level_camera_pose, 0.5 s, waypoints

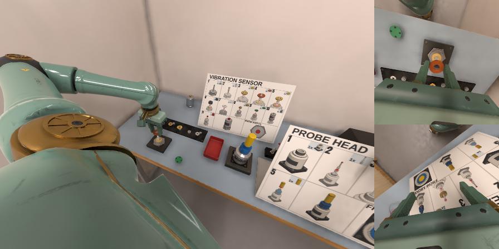R 517 298 81, 0 100 0, -71 0 71, 110. L -148 447 401, 0 100 0, -91 0 42, 35. Base. Head 48 45. Camera 547, 0 71 71, 100 0 0
R629574270500600500429500571110 L463612350500600500409500542035 B500500500 E500500

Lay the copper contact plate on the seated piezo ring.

L463614350500600500409500542032
